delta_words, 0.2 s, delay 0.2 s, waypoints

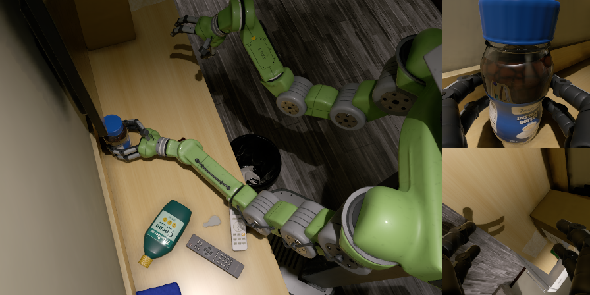R -29 896 775, -53 79 31, -78 -60 19, 104, tips 18 -60 146, 18 60 147, -18 61 147, -18 -60 147. L -262 1081 514, -95 19 26, 27 0 96, 75, tips 18 45 146, 18 -46 147, -18 -44 147, -18 44 147. Camera 1151, 7 91 41, 100 -7 0

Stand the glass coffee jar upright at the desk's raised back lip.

R right 0 tipaway 0 open 1t500500500i500500500m500500500r500500500 L right 5 up 2 near 2 tipaway 0 open 15t500511500i500490500m500490500r500511500
